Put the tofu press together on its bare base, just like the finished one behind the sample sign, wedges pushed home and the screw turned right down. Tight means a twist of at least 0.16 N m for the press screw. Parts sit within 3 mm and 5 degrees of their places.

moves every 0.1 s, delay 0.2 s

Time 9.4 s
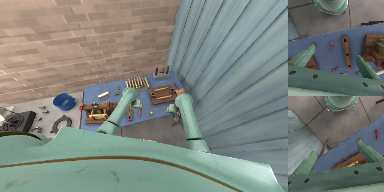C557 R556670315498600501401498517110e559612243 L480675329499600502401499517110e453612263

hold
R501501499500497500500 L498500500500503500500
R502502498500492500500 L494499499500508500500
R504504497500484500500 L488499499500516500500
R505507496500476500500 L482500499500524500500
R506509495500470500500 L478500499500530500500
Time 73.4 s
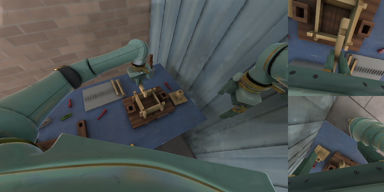C557 R583591297499600499466498406110e631558247 L497613340497600501409498458011e432567313

L537514487e534508495
L524522491e522514491
L511523496
L503519498
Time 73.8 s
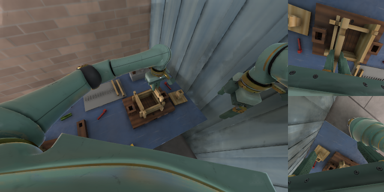C557 R583591297499600499466498406110e631558247 L518616333497600501409498458011e450568313

L500511499
hold
hold
hold
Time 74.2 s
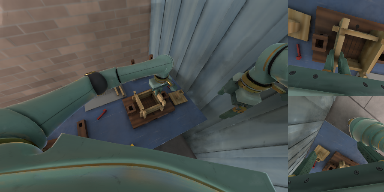C557 R583591297499600499466498406110e631558247 L521624332498600501409499458011e453573310

hold
L499500500
L499502500
L499504500
L499505500499500500500
L499505500
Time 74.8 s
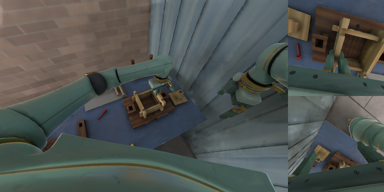C557 R583591297499600499466498406110e631558247 L521625332498600501409499458011e453573310

L500505500
L500505500
L499504500
L499504500
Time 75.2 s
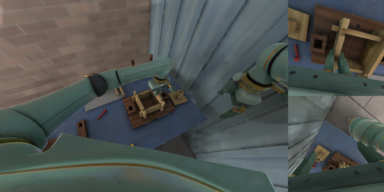C557 R583591297499600499466498406110e631558247 L521627332498600500409498458011e453574309

L499505499
L500505499
L500505499
L500505499
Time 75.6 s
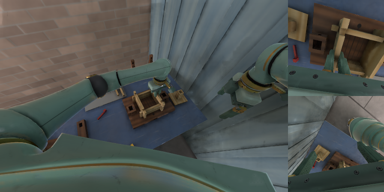C557 R583591297499600499466498406110e631558247 L521629332498600500409498458011e453575309

L500505500
hold
L500500500500500500500
hold
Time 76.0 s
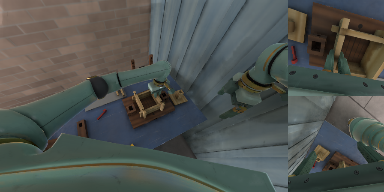C557 R583591297499600499466498406110e631558247 L521631332498600501409498458011e454576308

hold
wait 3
L499500500500500500514
L499500500500500500512
hold
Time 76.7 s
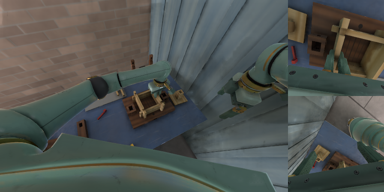C557 R583591297499600499466498406110e631558247 L521631332498600501409498458011e454576308

hold
L500499499
L500493499
L499484501
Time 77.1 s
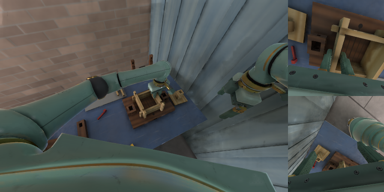C557 R583591297499600499466498406110e631558247 L521632332498600500409498458023e453576308

L493477504
L484474507
L471479512
L458488517500499500500
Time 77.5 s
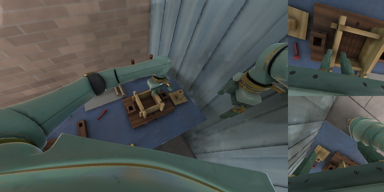C557 R583591297499600499466498406110e631558247 L518624333498600501409498458023e452573310

L450496521
L446501523499499500500e460502496
L444505523e462504493
L445506523500499501500e464502492
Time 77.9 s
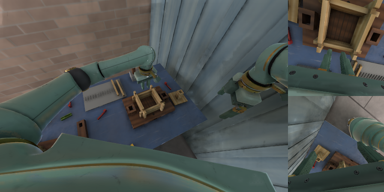C557 R583591297499600499466498406110e631558247 L500620342498600501410499457023e437570312

L446508522e467502491
L447512522501499500500
L451518520
L458523517500499500500
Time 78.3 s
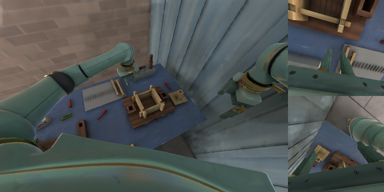C557 R583591297499600499466498406110e631558247 L472624353498600501410499456023e417572307

L468529513
L477534509
L487532505
L495525502
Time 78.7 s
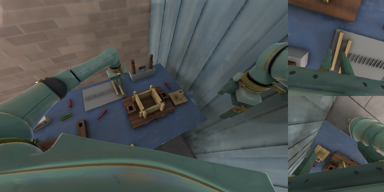C557 R583591297499600499466498406110e631558247 L458634359499600500411499455023e413574304

L500515500
L501506499
hold
hold
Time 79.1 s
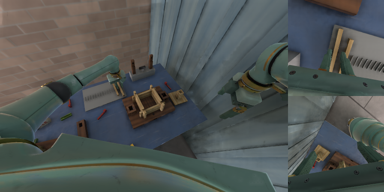C557 R583591297499600499466498406110e631558247 L456644360498600500411499455023e415578302

hold
hold
L500507500
L500513501501499501500
L501515501
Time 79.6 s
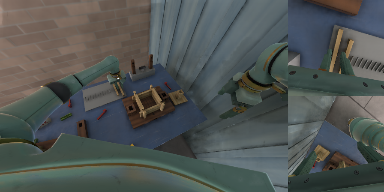C557 R583591297499600499466498406110e631558247 L456644360498600501411499455023e415578302

L500513500
L500509499
L500504500500500500477
L500501500
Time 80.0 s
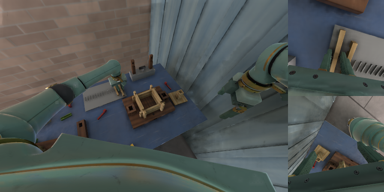C557 R583591297499600499466498406110e631558247 L456651360497600501411498454023e417581302

hold
hold
L500498499
L500491499
L500481499
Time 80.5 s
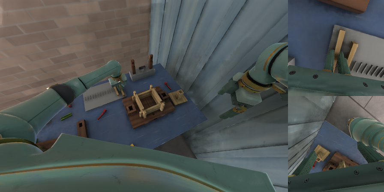C557 R583591297499600499466498406110e631558247 L456651360497600501411498454011e418581302

L502468497500503500500
L505458494500506500500
L512456489499510500500
L518460483499515500500
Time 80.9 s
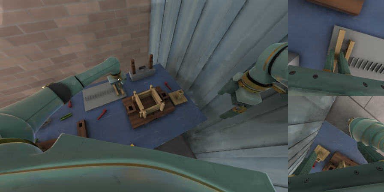C557 R583591297499600499466498406110e631558247 L457643359498600502410499456011e414578302

L524467477499521500500
L527474473499525500500
L533481468499529500500
L537487465499533500500
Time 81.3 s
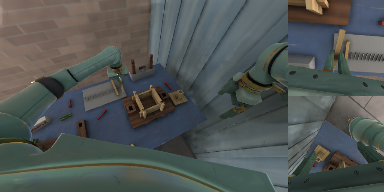C557 R583591297499600499466498406110e631558247 L464626353498600503403499477011e411573304

L540491462499535500500
L542494460499536500500e523507505
L542495460500537500500e528509504
L542496461500536500500e531507504
